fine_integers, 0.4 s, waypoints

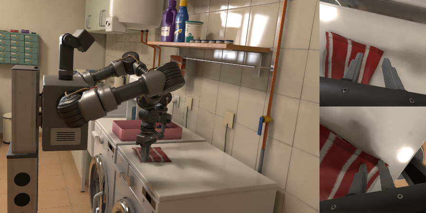R 410 -106 865, -1 -1 -100, -75 -66 2, 23. L 528 68 924, -7 0 -100, 100 0 -7, 40. Base. Camera -46 -1429 1375, 35 92 -18, 94 -34 8
41040,-10567,86476,28459,-12954,-99,2321,52806,6773,92445,-21776,-21882,788,3970,0,0,0

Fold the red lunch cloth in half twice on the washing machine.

40776,-10735,86378,28448,-12956,-108,3306,52805,6771,92454,-21776,-21882,787,3970,2,0,-4
